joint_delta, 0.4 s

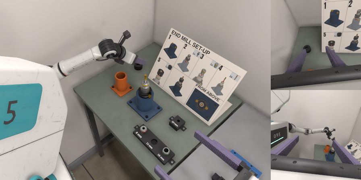R joints 46 39 -7 109 -52 79 -32, 383 -98 417, -10 99 -7, 100 10 -1, 128. L joints 52 57 -36 91 -137 73 37, 648 462 171, 68 20 -70, 28 -96 0, 74. Torso joints 389. Camera 169 -229 918, 36 54 -76, 82 -57 -1

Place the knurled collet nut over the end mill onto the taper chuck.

R500500500499501501499500 L492449485278501351392500
